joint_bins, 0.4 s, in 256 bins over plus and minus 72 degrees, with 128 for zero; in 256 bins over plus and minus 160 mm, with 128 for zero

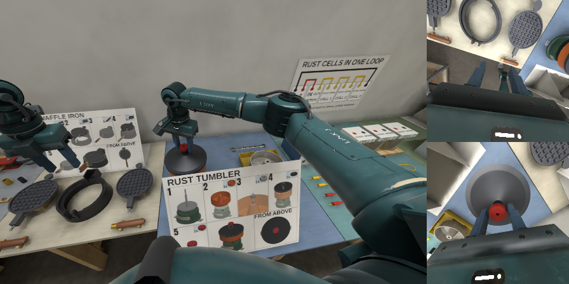R joints 86 10 -88 64 -95 89 -90, 553 -34 221, 1 -1 -100, 60 80 0, 43. L joints 116 51 -121 91 -74 80 34, 499 306 286, 0 0 -100, -1 -100 0, 50. Torso joints 462. Base. Head -16 41. Camera 110 -23 618, 73 -21 -66, -27 -96 0

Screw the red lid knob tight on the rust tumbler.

129 128 126 128 130 127 48 99 128 128 128 128 128 128 128 116 128 128 128 128 128 128
